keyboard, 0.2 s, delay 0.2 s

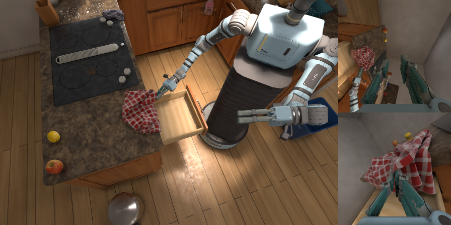R -77 1055 635, -68 12 -73, -57 54 62, 2. L 269 617 278, -97 24 5, -25 -96 -13, 30. Camera 1970, 0 90 44, 100 0 0

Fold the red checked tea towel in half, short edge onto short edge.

R> d3 r3 s4 k5 e2 l6 x2
